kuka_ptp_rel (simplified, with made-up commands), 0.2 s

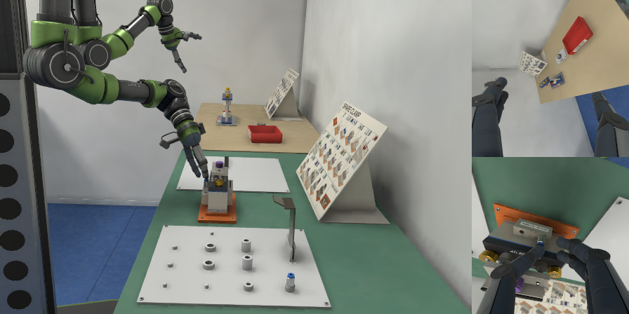R joints -33 -14 94 -50 -90 -52, 395 -158 896, 34 -9 -94, -10 99 -13, 18, tips 0 -18 147, 12 17 147, -12 17 147. L joints 35 -4 130 0 -106 0, 469 491 1188, 71 50 -50, -41 -28 -87, 126, tips 0 75 145, 12 -74 147, -12 -74 147. Torso joints 825. Base. Camera 159 -1296 1282, 27 92 -28, 96 -27 4

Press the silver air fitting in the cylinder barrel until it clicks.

R: PTP_REL {A1 0.03, A2 -0.14, A3 0.71, A4 -0.01, A5 -0.35, A6 -0.44}
R: GRIP(16.6)
L: PTP_REL {A1 0.05, A2 -0.09, A3 0.03, A4 0.03, A5 0.08, A6 -0.03}
